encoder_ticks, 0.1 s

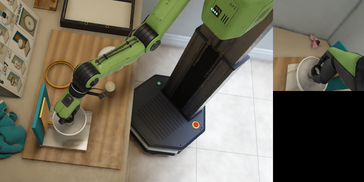R joints 33 -4 70 -65 -5, 663 -112 172, 0 0 -100, 99 11 0, 21, tips 14 21 124, 15 71 125, 6 45 63, -10 43 56. Torso joints 883. Base. Camera 864 253 1357, -37 -23 -90, -76 63 15
2419,2004,2840,1304,1990,21,14,21,124,15,71,125,6,45,63,-10,43,56,883,0,0,2048

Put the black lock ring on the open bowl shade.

2419,2003,2836,1308,1990,6,15,33,122,16,59,122,6,45,63,-10,43,56,883,0,0,2048
